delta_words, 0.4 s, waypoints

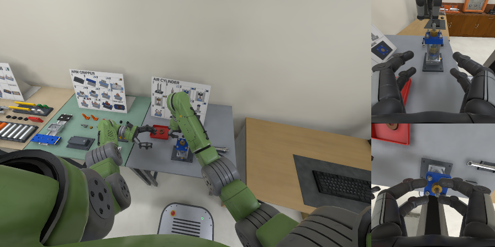R -29 640 386, 0 100 0, 100 0 6, 17, tips 19 -16 131, 18 17 131, -18 16 131, -18 -17 131. L -192 683 386, 96 26 -14, -14 0 -99, 72, tips 18 44 147, 18 -44 147, -18 -43 147, -18 44 146. Base. Camera 843, 0 81 59, 100 0 0

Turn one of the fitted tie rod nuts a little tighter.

R right 14 near 14 cw 26t500500500i500499500m500500500r500500500 L close 1t500500500i500500500m500500500r500500501 B500500500
